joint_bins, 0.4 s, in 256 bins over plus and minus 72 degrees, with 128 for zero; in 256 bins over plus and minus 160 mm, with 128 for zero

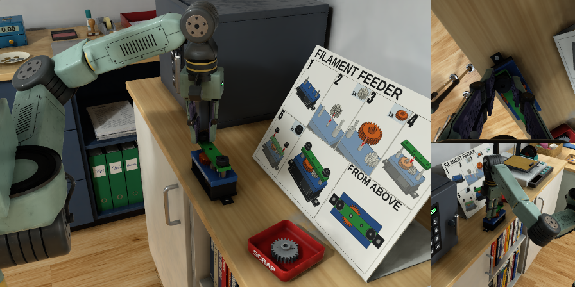R joints -89 103 63 109 68 109 91, 577 226 958, 2 0 -100, 88 -47 1, 23. Torso joints 554. Base. Camera 340 -564 1405, 27 82 -50, 95 -32 0

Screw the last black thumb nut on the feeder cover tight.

131 123 124 128 131 133 162 1 128 128 128 128
